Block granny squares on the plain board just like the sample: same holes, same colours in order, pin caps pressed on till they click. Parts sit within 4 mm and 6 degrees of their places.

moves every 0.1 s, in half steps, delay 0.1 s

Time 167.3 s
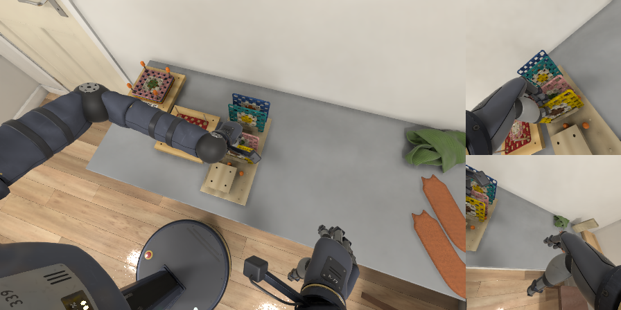C569 R531620240500600500567500574096t515488623i521606624m504606625r487607622l472604602e537583144 L492660319500600500468500405001t515462624i525447626m506446625r490460563l479460557e408604324

Ll500500498
Lr500500497l500500498
L500496500
L499474498r500499497l500499498
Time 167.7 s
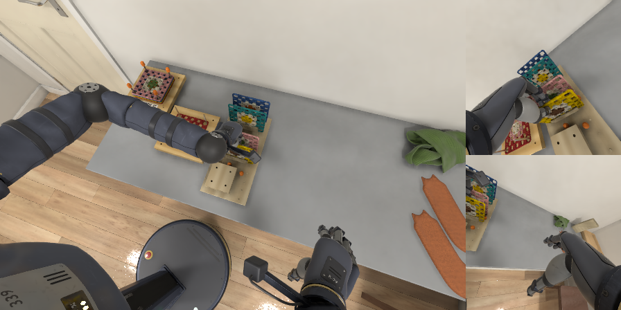C569 R531620240500600500567500574096t515488623i521606624m504606625r487607622l472604602e537583144 L492660319500600500468500405001t515463625i525447626m507446625r490460560l479460554e408604324

L497446497
L492420499
L484406503r499499498l500499498e491456521
L469396511e478448527
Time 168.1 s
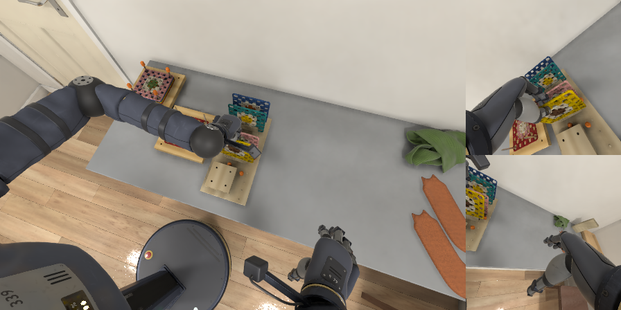C569 R532620240500600500567500574096t515488623i521606624m504606625r487607622l472604602e537583144 L490645319500600500468500405001t515462624i525447626m507446626r490459558l479459552e407597327

L453396519e461450528
L441406530490492495500m498509495r500498499e441460527
L435418538478482490500
L430444548466474485500
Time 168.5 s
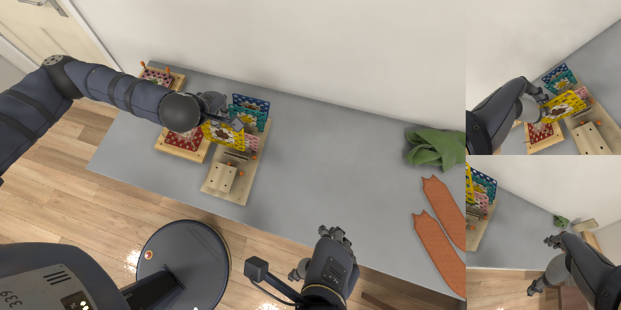C569 R532620240500600500567500574096t515488623i521606624m504606625r487607622l472604602e537583144 L480626324503600495472496404001t515462624i525447626m507446625r490458556l478459551e400590332

L430466553458468479500
L429490556453464477500
L431502555453462477500
L431514552453462477500e396506487
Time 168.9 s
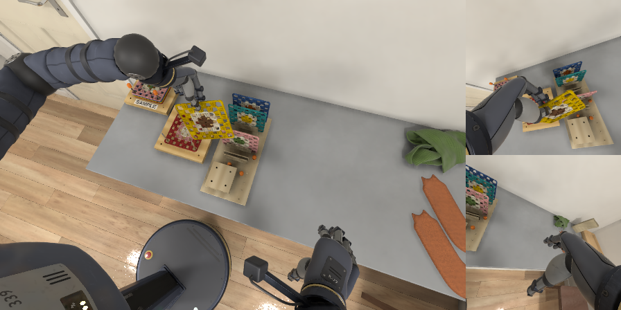C569 R531620240500600500567500574096t515488623i521606624m504606625r487607622l472604602e537583144 L465620335525590465495465406001t515462624i525447626m506446625r490457556l478459551e373590334

L432522546453462477500e396502481
L432534543453462477500
L432544541452464475500
L432556538452464475500
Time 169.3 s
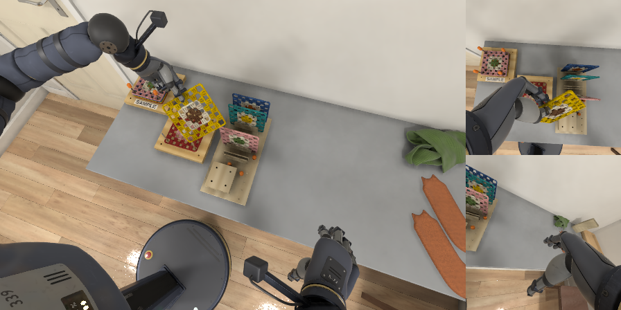C569 R531620240500600500567500574096t515488623i521606624m504606625r487607622l472604602e537583144 L453625343549571449509438422001t515462624i525447626m506446625r490457556l478459551e357591331

L434566534453464477500
L434578528453464477500
L435584522455462476500
L438588514453462477500
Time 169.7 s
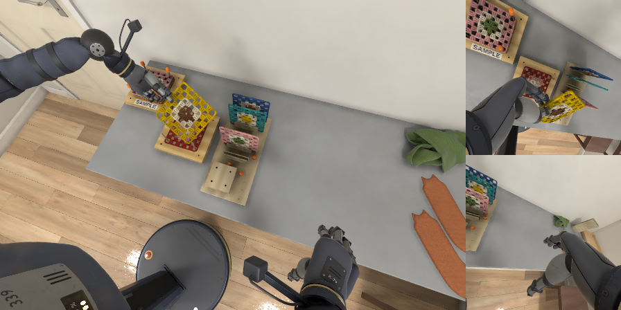C569 R531620240500600500567500574096t515488623i521606624m504606625r487607622l472604602e537583144 L440639350573541445513413452001t515462624i525447626m506446625r490457556l478459551e340592323

L444584506453462477500
L454578502456464477500
L464572502458466479500
L476568497468474485500t504479492i496512495
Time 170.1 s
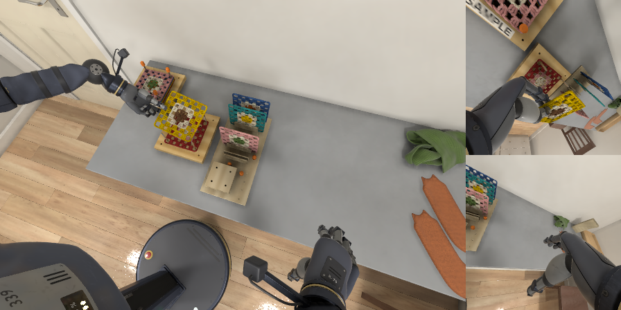C569 R531620240500600500567500574096t515488623i521606624m504606625r487607622l472604602e537583144 L429655352591511460506401487001t515462624i525447626m506446625r490457556l478459551e332595317

L486560496481484490500
L495544497
L499528498
L499514498
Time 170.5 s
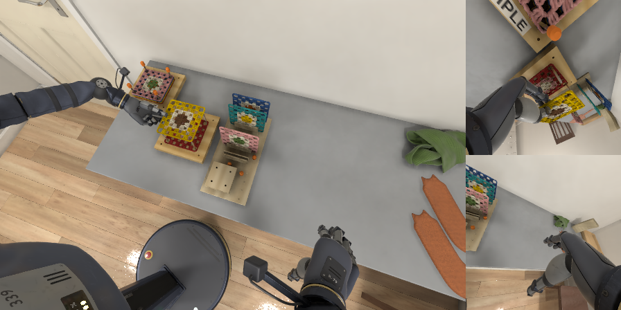C569 R531620240500600500567500574096t515488623i521606624m504606625r487607622l472604602e537583144 L427666352595500468500400500001t515462624i525447626m506446625r490457556l478459551e333603314

hold
hold
L500498500
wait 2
L500516500496500501500
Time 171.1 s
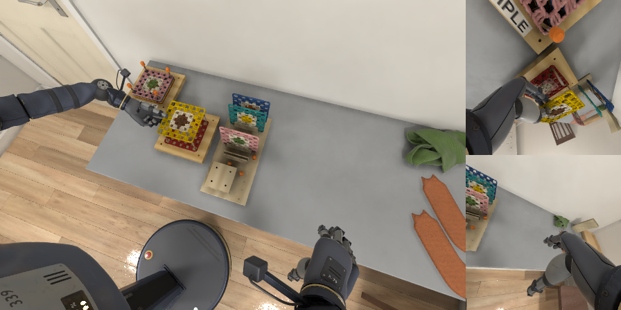C569 R531620240500600500567500574096t515488623i521606624m504606625r487607622l472604602e537583144 L427667352595500468500400500001t515462624i525447626m506446625r490457556l478459551e334604313

L500534500494500505500
L500540500496500511500
L501536502502500517500t503484494i497510496m500507497
L503534500508500530500t501494499i499503499m500502499
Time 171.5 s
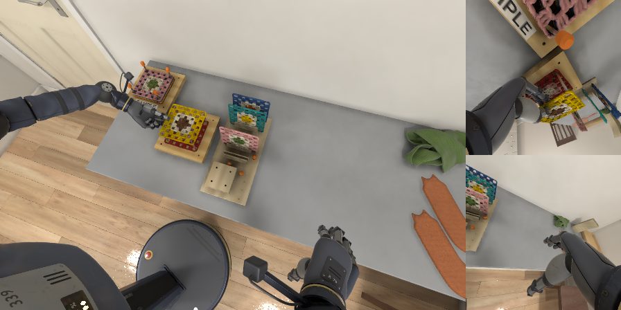C569 R531620240500600500567500574096t515488623i521606624m504606625r487607622l472604602e537583144 L427673352595503468504400502001t515462624i525447626m506446625r490457556l478459551e336607314

L503530497514500544500t500501500i500499500m500499500e510468523
L503520497517500547500t500502500i500498500m499498500
L503512500515500542500t500503500i500496500m500497500
L503510500509500532500t500504500i500496500m500496500
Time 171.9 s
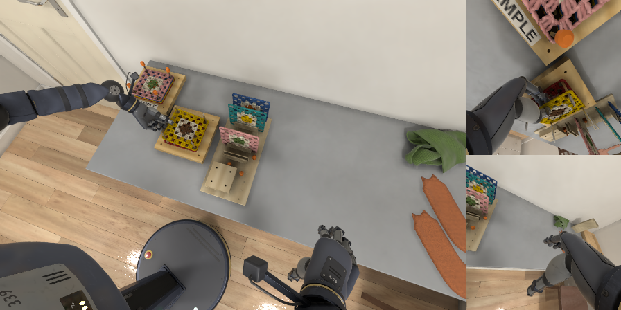C569 R531620240500600500567500574096t515488623i521606624m504606625r487607622l472604602e537583144 L427681352589535470535407492005t515465625i525445626m506444626r490457556l478459551e340601319

L501506502506498522500
L498504501504500510500i500498500m500494501
Lm500493502
Lm500492502
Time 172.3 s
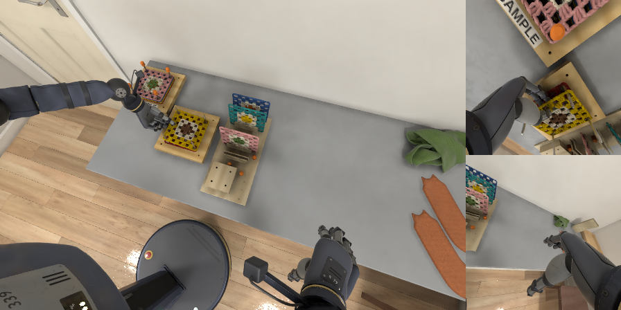C569 R532620239500600500567500574096t515488623i521606624m504606625r487607622l472604602e537583144 L427682352583548472546412488010t515468625i525441626m506445624r490457556l478459551e341600320

Lt500499500m500492502
Lm500493502
L499504498t500500499i500496500m500492502r500501502l500501501
L484504503i499497500m501492502r500501504l500501503
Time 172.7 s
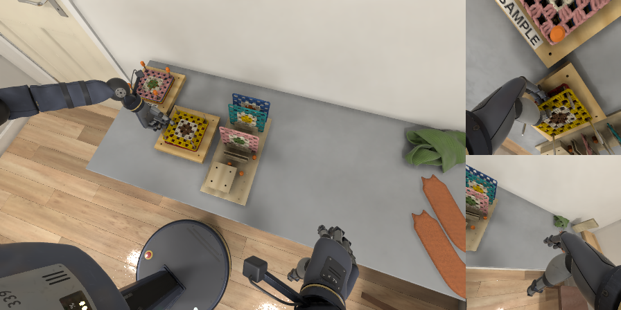C569 R531620240500600500567500574096t515488623i521606624m504606625r487607622l472604602e537583144 L427682353583548472547412488012t515468625i525441626m506441624r490457556l478459551e341600320

L473506508m501491502r500503505l501503504
L474506509r500501506l501501505
L480506507
Lr500499504l500500503
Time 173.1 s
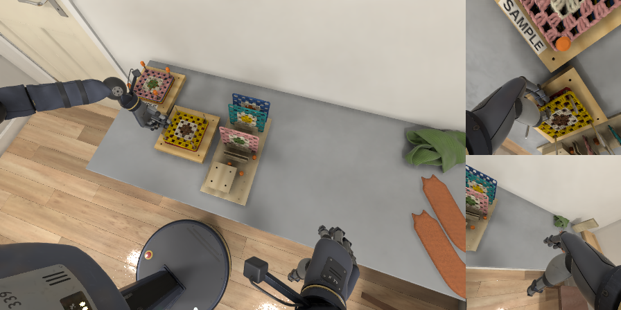C569 R532620239500600500567500574096t515488623i521606624m504606625r487607622l472604602e537583144 L423682354583548472547412488014t515468624i524438626m506439625r490460561l479461555e339599319

L493506501m501492502r500500502
Lr500500502l500500502
Lm501492503
L497496500501502502500r500501501
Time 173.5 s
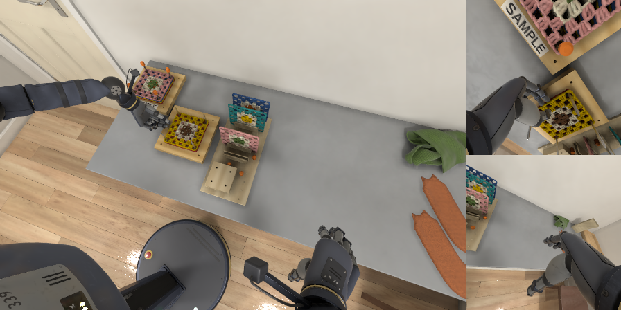C569 R532620239500600500567500574096t515488623i521606624m504606625r487607622l472604602e537583144 L422682354583548472546412488014t515468624i524438626m506439624r490459565l478461559e339599319

L497468500507510505500m500491503
L504434502514520507500t500504500i500496499m500489501
L521404506525532510500m499498499
L542392506532544515500m500503498
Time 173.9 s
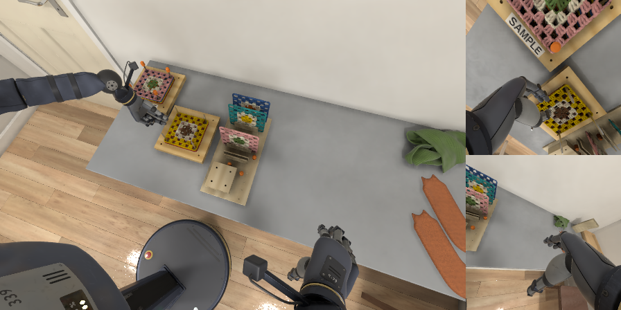C569 R531620240500600500567500574096t515488623i521606624m504606625r487607622l472604602e537583144 L423670355576556467548417472023t515471624i524436625m507428627r490460566l478461559e337593320

L568400508537552518500i500499500m500506498
L586414510538554520500m500504499
L596424512538554520500
L601434513540554518500e595504539
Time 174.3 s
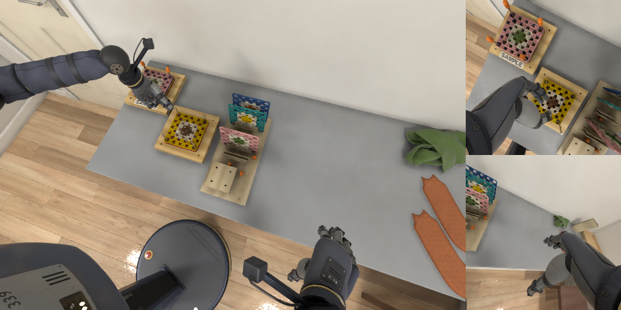C569 R531620240500600500567500574096t515488623i521606624m504606625r487607622l472604602e537583144 L436653356555573460542434438022t515472624i524434625m507434625r490460566l478461559e344593325

L611448512540554518500e609500537
L624460512540554518500
L637478511540552518500
L642492511537550518500
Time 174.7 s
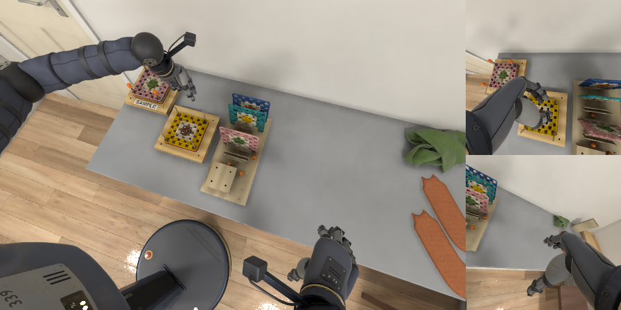C569 R531620240500600500567500574096t515488623i521606624m504606625r487607622l472604602e537583144 L460643359529590467518461410022t515472624i524435625m506434625r490460566l478461559e368593332

L638496510537550518500
L631500508536548517500
L619512508532540512500e614490478
L603522506525532510500e600492472
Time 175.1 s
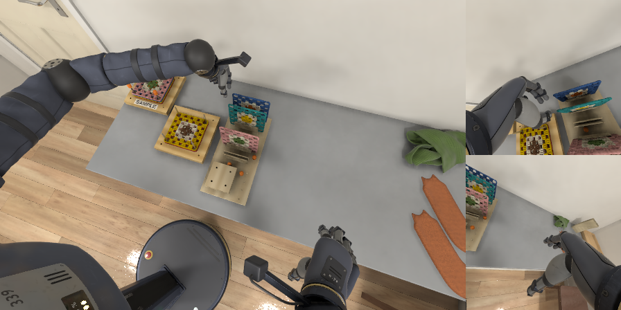C569 R532620240500600500567500574096t515488623i521606624m504606625r487607622l472604602e537583144 L491643362506599488484489402022t515472624i524435625m506434625r490460566l478461559e403592330

L585526506519526507500
L565526505515520505500
L542520503510512502500
L523514502506506500500
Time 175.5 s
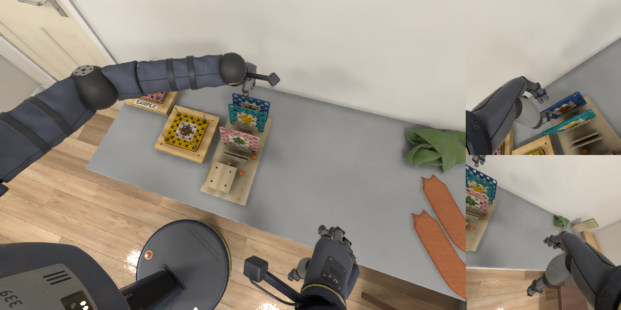C569 R532620240500600500567500574096t515488623i521606624m504606625r487607622l472604602e537583144 L505647363500600498470498405022t515472624i524435625m506434625r490460566l478461559e416591325

L508510501
L503504500502502499500
L498502501
hold
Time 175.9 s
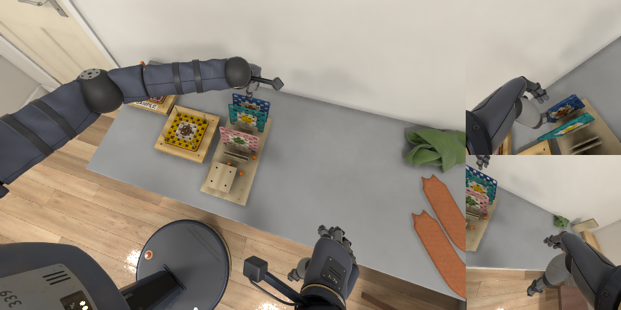C569 R531620240500600500567500574096t515488623i521606624m504606625r487607622l472604602e537583144 L507649363500600500467500405022t515472624i524435625m506434625r490460566l478461559e420592323

L498506501
L500522503
L501538504
L501544504
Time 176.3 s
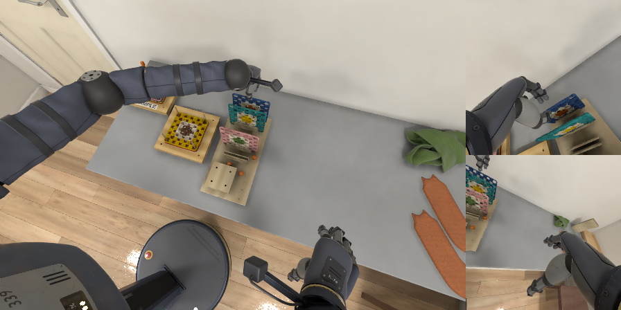C569 R531620240500600500567500574096t515488623i521606624m504606625r487607622l472604602e537583144 L507652364500600500468500405022t515472624i524435625m506434625r490460566l478461559e420593323

L503540503
L501532502
L498522501
hold
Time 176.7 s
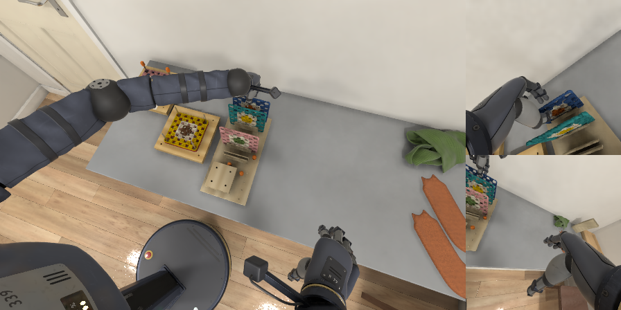C569 R532620240500600500567500574096t515488623i521606624m504606625r487607622l472604602e537583144 L507660365500600500467500405022t515472624i524435625m506434625r490460566l478461559e422597320

hold
Li500501500m500501500
Lt500497500i500504500m500505500
hold
Li500504500m500505500
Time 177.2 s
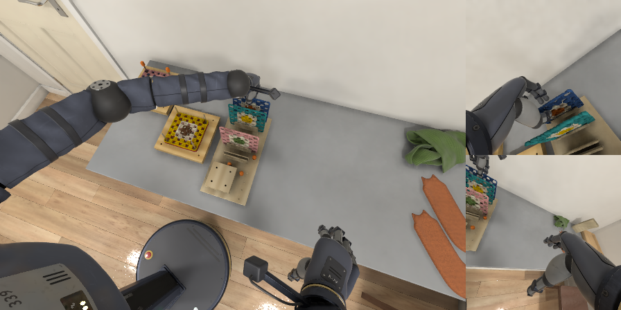C569 R532620240500600500567500574096t515488623i521606624m504606625r487607622l472604602e537583144 L507660365500600500467500405019t515471624i524437625m506437625r490460566l478461559e422597320

Lt500497500i500504500m500505500
Li500504500m500505500
Lt500497500i500505500m500505500
Lt500497501i500505500m500505500
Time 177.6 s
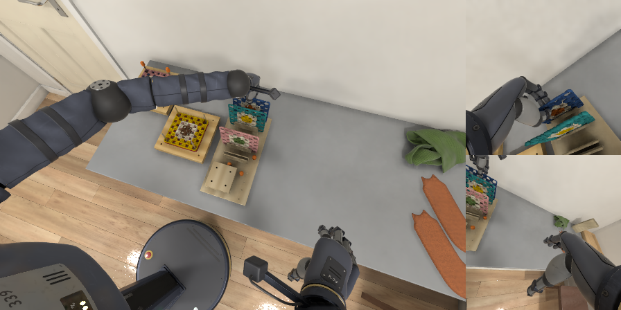C569 R531620240500600500567500574096t515488623i521606624m504606625r487607622l472604602e537583144 L507660365500600500467500405010t515467624i524441625m506443625r490460566l478461559e422597320

Lt500497501i500505500m500505500
Lt500496500i500505500m500505500
Lt500498499i500501500m500501499
Lt501490496i499503498m499504497r500500499l500500499
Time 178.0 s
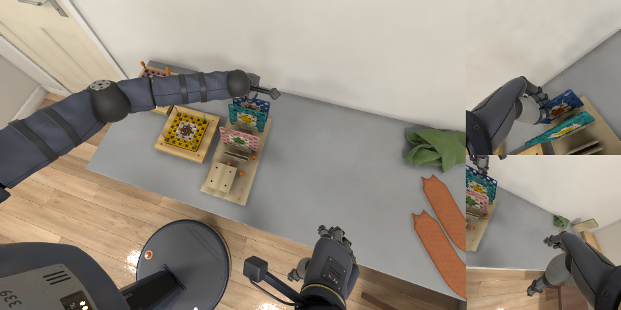C569 R531620240500600500567500574096t515488623i521606624m504606625r487607622l472604602e537583144 L507660365500600500467500405004t515466625i524447626m507447626r490460566l478461559e422597320

Lt502482494i498506497m499507496r500500497l501500497
Lt502479492i498508496m499509495
Lt502481493r500500497
Li498509496m499510495r500500497l501500498
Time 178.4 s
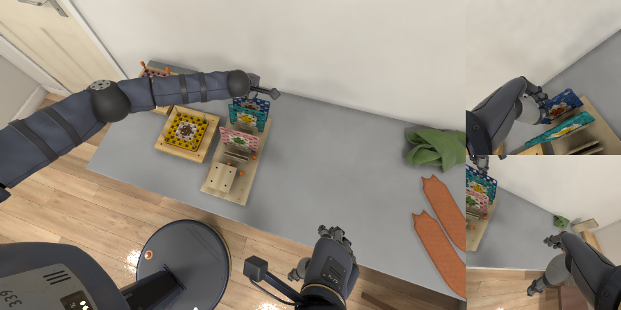C569 R532620240500600500567500574096t515488623i521606624m504606625r487607622l472604602e537583144 L507660365500600500467500405001t515463624i524447625m506447625r490460563l479461556e422597320

Ll500500498
Lr500500497l500500498
Lr500500497l500500498
hold
L499480498r500499498l500499498
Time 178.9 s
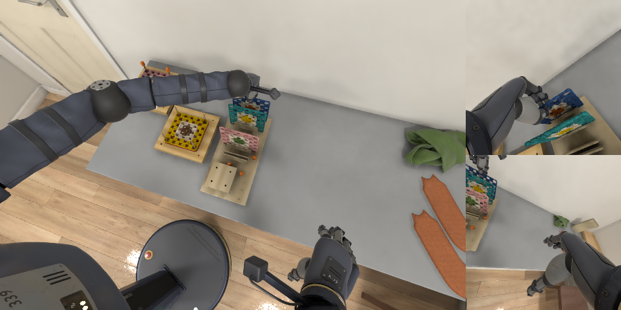C569 R531620240500600500567500574096t515488623i521606624m504606625r487607622l472604602e537583144 L507660365500600500467500405001t515463624i524447625m505447625r490460559l479461554e422597320

L497454497
L494428500e483464523
L489410502r499499499l500499499
L478396506
